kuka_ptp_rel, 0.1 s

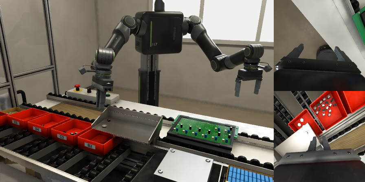R joints 38 40 72 28 -107 -111, 598 -499 170, 9 -16 -98, -96 -26 -4, 20. L joints 49 11 69 14 -116 8, 642 234 162, 0 0 -100, 0 -100 0, 110. Torso joints 753. Camera 1460 -620 526, -90 30 -32, 31 95 0

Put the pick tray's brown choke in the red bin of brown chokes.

R: PTP_REL {A1 2.48, A2 -1.08, A3 -2.82, A4 0.86, A5 -1.22, A6 2.75}
L: PTP_REL {A1 -0.02, A2 -0.01, A3 0.07, A4 -0.01, A5 -0.04, A6 0.01}
